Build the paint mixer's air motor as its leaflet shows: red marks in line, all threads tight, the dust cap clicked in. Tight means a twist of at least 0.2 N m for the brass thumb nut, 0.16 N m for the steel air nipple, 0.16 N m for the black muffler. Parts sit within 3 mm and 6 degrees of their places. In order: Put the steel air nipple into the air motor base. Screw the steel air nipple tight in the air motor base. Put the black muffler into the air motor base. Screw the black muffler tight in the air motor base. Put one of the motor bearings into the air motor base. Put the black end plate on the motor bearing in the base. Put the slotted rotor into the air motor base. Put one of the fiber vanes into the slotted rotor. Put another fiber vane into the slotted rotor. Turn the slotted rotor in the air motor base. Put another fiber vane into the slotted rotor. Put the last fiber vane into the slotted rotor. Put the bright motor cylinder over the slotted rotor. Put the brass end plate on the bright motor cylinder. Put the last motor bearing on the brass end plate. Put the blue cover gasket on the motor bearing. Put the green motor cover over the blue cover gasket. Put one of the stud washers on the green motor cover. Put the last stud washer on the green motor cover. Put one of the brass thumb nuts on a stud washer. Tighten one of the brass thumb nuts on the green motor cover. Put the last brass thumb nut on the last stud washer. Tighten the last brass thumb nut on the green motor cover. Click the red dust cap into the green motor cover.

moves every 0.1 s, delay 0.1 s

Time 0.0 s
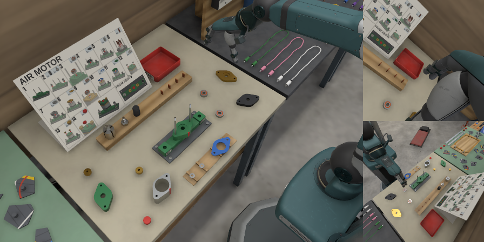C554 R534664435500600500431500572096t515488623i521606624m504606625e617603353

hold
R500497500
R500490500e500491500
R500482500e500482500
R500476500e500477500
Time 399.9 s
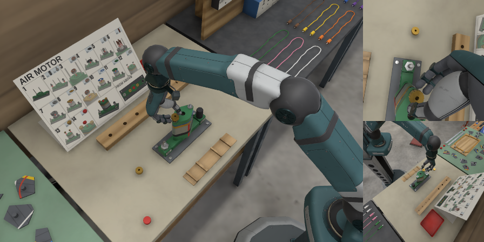C554 R496695395557580519424560474027t515526625i521568625m504568625e560619348

R507499495500442500500
R509500497500442500500
R509500498500442500500
R509500500500442499500
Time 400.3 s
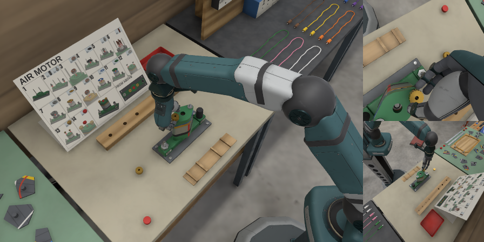C554 R497695394524580555467560427027t515526625i521568625m504568625e564613343

R508501502500442499500
R508503503500443499500t500506500i500496500m500495500
R506503504500449500500
R505503504500457500500i500496500m500494500
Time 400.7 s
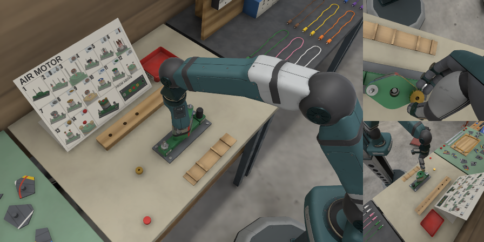C554 R499696395476580556531561427026t515526625i521567625m504567626e570608340

R503501503500474500500t500505500i500496500m500494500
R501501501500493500500t500505500i500496500m500499500
R498500498500516500500t500505500i500496500
R496500496500534500500t500505500i500499500
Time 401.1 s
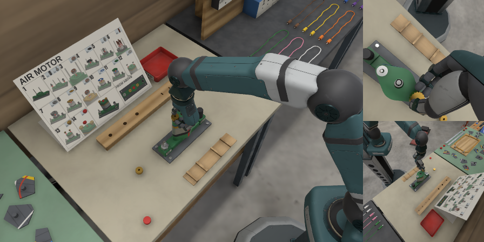C554 R499697395457580543557561444013t515533625i521562625m504561626e572606340

R494500496500548500500t500505500i500501500
R492501497500556500500t500505500
R491501498500559500500t500503498i499497499m500497499
R491502499500560500500t501505497i499494498m501495498
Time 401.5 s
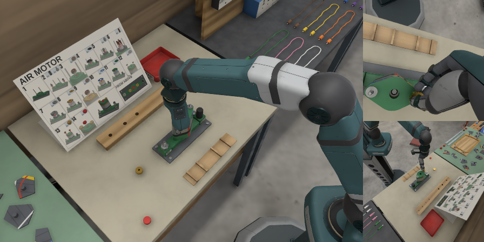C554 R499696394489580560514561422010t515538625i522562625m504563626e568609341

R490502501500560500500
R491502504500561500500t501506498i500495499m500496499
R492502507500561500500
R493501509500561500500i500498500
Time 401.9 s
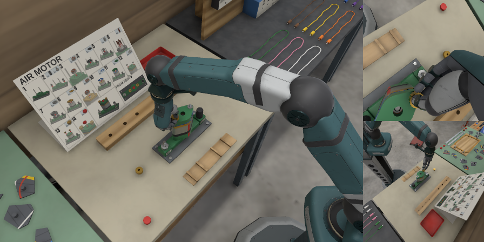C554 R497697394538580547451560437005t515540623i521558624m504561625e562616344

R495501510500560500500
R498501511500560500500
R500501511500561501500
R502501511500561501500
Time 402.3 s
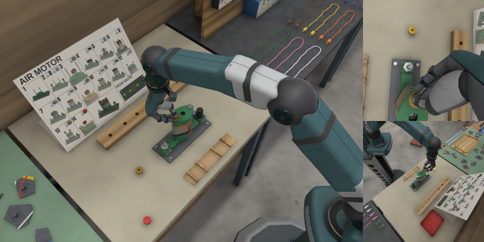C554 R495697395561580503421561496003t515540623i521558625m504560625e559622350

R504501510500560500500
R506502509500560500500
R508501508500561500500
R510501506500561500500
